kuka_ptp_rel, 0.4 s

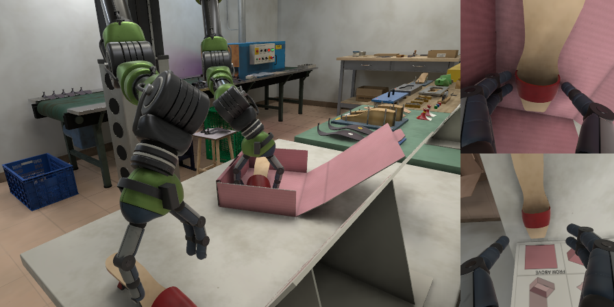R joints 28 34 56 -35 -68 -106, 625 -573 906, 14 -1 -99, 5 100 0, 92, tips 0 -55 145, 12 55 147, -12 54 147. L joints -46 23 61 -39 -71 -98, 512 -135 829, 2 -6 -100, 90 44 -1, 79, tips 0 48 145, 12 -48 147, -12 -47 147. Torso joints 714. Base. Camera 924 -817 1213, -56 76 -34, 81 58 -4

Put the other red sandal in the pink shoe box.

R: PTP_REL {A1 0.00, A2 0.03, A3 -0.07, A4 -0.01, A5 0.02, A6 0.02}
R: GRIP(92.5)
L: PTP_REL {A1 0.12, A2 -0.85, A3 7.07, A4 1.07, A5 -4.85, A6 -4.07}
